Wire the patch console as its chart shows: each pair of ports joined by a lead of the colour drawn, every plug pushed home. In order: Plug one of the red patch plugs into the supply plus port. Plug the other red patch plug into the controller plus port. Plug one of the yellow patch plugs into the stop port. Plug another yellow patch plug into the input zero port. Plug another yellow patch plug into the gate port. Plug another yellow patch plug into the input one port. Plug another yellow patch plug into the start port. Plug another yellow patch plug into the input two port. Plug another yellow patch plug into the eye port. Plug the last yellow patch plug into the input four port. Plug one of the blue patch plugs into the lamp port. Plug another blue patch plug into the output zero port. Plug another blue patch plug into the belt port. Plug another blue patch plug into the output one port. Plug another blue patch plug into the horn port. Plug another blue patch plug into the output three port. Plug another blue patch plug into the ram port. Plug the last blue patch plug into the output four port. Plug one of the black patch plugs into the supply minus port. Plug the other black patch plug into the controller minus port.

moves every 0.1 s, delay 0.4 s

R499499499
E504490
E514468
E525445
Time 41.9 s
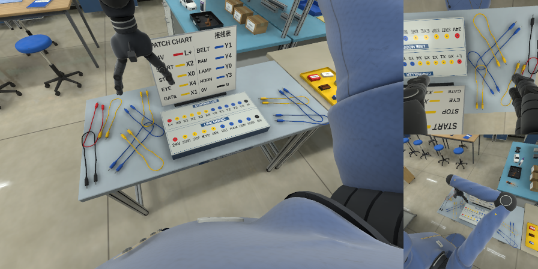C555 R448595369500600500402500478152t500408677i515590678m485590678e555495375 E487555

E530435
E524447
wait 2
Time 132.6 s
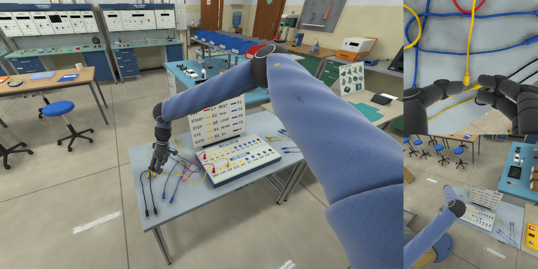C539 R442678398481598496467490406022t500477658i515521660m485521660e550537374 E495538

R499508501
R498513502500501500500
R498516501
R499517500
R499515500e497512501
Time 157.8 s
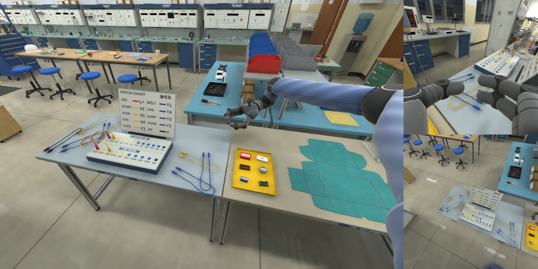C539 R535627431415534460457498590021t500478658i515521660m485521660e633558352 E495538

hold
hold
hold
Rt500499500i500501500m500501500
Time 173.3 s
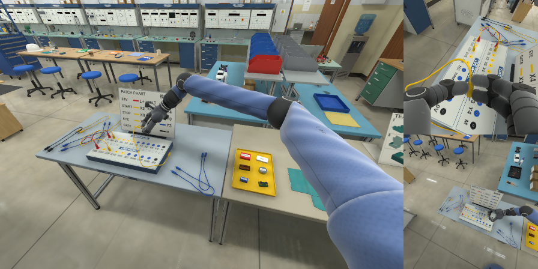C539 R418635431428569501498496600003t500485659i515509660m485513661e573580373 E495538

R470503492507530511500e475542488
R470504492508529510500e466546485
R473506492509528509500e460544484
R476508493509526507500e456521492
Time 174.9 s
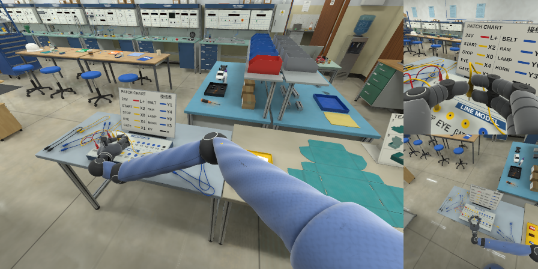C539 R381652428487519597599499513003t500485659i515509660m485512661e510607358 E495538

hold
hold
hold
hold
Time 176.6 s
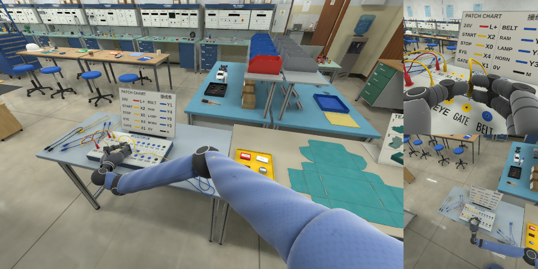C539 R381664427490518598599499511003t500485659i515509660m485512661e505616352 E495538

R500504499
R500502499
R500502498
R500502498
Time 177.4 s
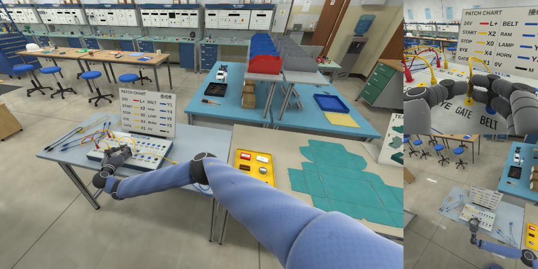C539 R380668427489517598599500511003t500485659i515509660m485512661e503621348 E495538

hold
hold
hold
R500501499
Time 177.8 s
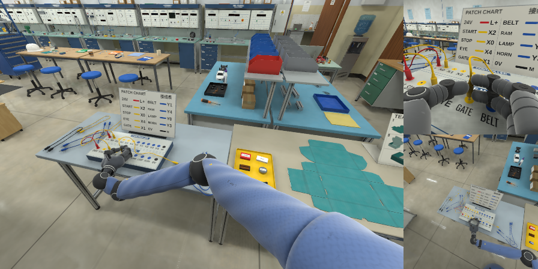C539 R380669427489517598599500511003t500485659i515509660m485513661e503622348 E495538

R500503498
R500505498
R500506498
R500506498
R500507499
R500508500
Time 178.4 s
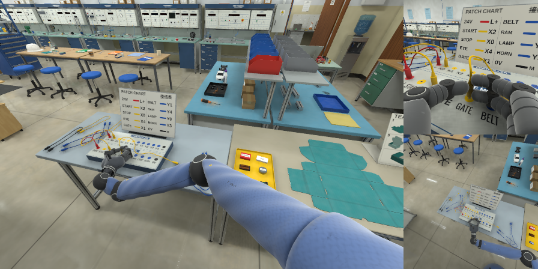C539 R380670427489517598599500511003t500485659i515509660m485513661e503623347 E495538

R500507500
R500507499
hold
R499500500
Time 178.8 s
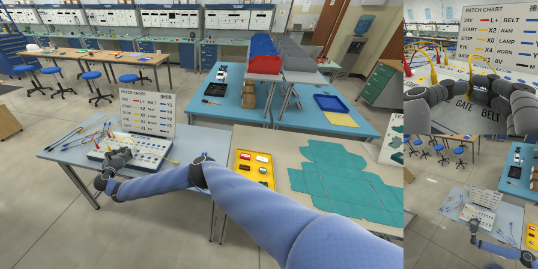C539 R380672427489517598599500511003t500486659i515509660m485513661e502624347 E495538

R500500499
R500500499
hold
hold
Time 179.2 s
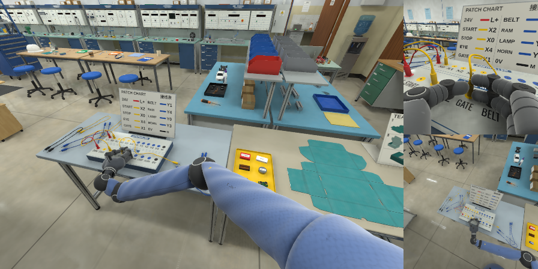C538 R379672427489517598599500511003t500485659i515510660m485513661e502625347 E495538

hold
R500499499
hold
hold
hold
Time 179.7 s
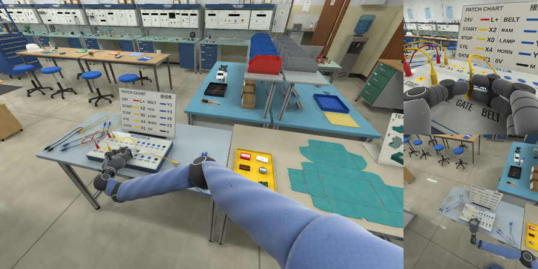C539 R380672427489517598599500511003t500485659i515510660m485513661e502624346 E495538

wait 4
Rt500515490i500488493m500485492
Rt500513491i500491494m500488493
Rt500504495i500500497m500496496
Rt500495499i500509500m500506499
Rt500492500i500511500m500508499
Rt500491501i500511501m500509500
R501498499t500495501i500506501m500508501
Ri500502500m500506501
hold
R501498497500500500500
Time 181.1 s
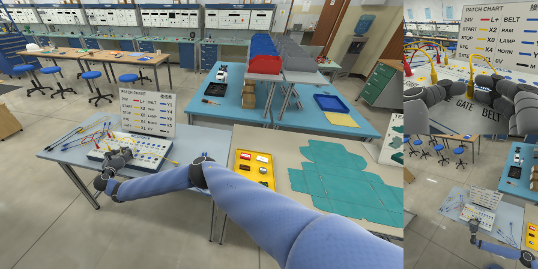C539 R380672427489517598599500511015t500480658i515518660m485517659e502624346 E495538

R501498495
R501496490
R502493485m500498500
R502486481499500500500m500497500
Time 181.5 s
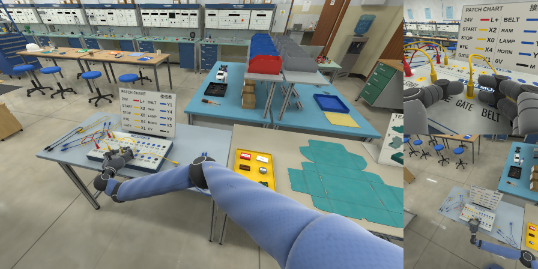C539 R380672426489517598599500511023t500477659i515521660m485523660e502624346 E495538

R503478478498500499500
R503467476496501499500e503473516
R503456475495501499500
R503447474493501499500
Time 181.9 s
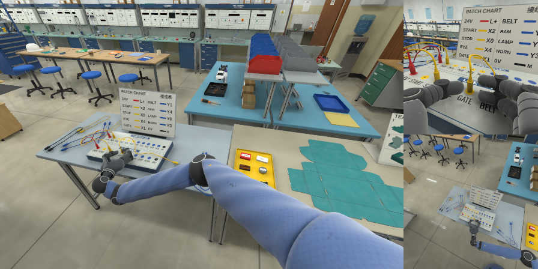C539 R381670422489517598599500511023t500477659i515521660m485523660e503622347 E495538

R503440474492501499500
R503441476492501499500
R502448478493501499500
R500460483494501500500
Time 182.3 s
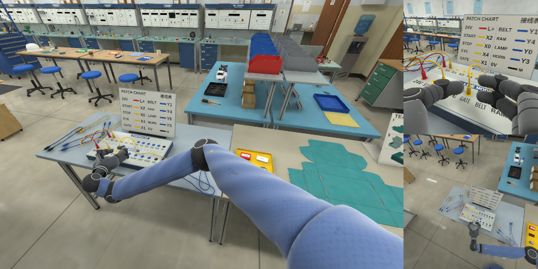C539 R382658413489522597599500511022t500477659i515521660m485521660e504609355 E495538

R500473488496501500500
R500485493
R500493497
hold
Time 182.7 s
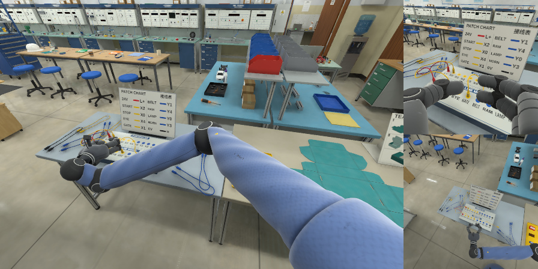C539 R383632401489535593599500511022t500477659i515521660m485521660e507595361 E495538

hold
hold
hold
hold
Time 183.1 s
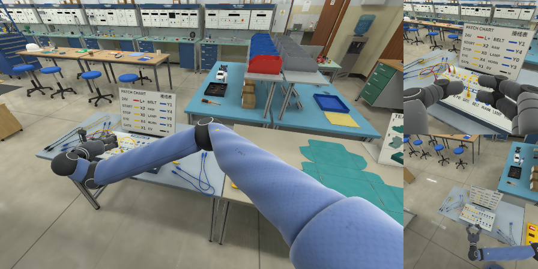C539 R383627399490537592599500511022t500477659i515521660m485521660e507591362 E495538

R500498499
R499496500501498499500
R497493502503497498500
R497491504505496498500e507502503
R495489504507495497500e509500503
R493487505508493497500e510500504
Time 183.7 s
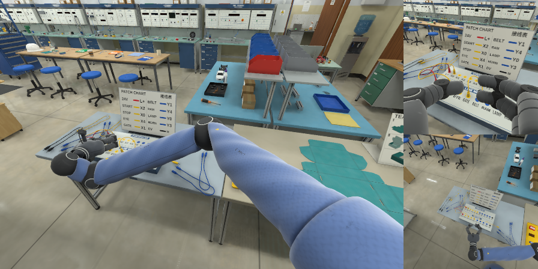C539 R383627399490537592599500510022t500477659i515521660m485521660e506591362 E495538

R491486505509491496500e510499505
R490485504509490495500e513499506
R488485502510489494500e515496506
R486486501511487493500e515494507
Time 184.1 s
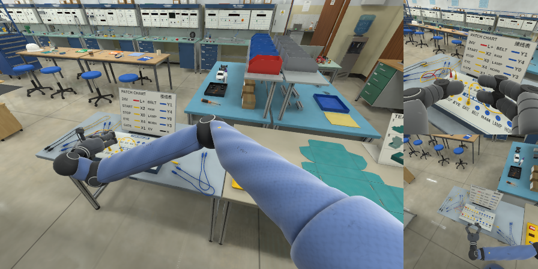C539 R381623401485530594598494517022t500477659i515521660m485521660e508589363 E495538

R484488499511485492500e517494507
R482491497511483492500e520494506
R481494494511481490500e520491508
R482497492510480488500e522490509
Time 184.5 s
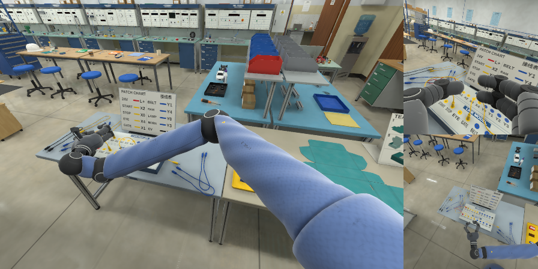C539 R375617403473517595594483530022t500477659i515521660m485521660e512585366 E495538

R483498492509480487500e522487509
R483502491509480485500e521485507
R487507491508480483500e522483507
R491513490506479481500e525481507
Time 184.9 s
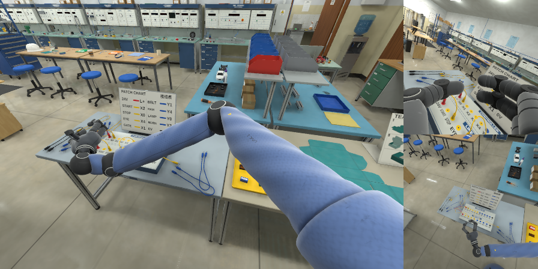C539 R367614402452507587580463547022t500477659i515521660m485521660e518578369 E495538

R497519489504479480500e523480507
R502522488503479479500e521478506
R502518487503479478500
R501511486504479477500
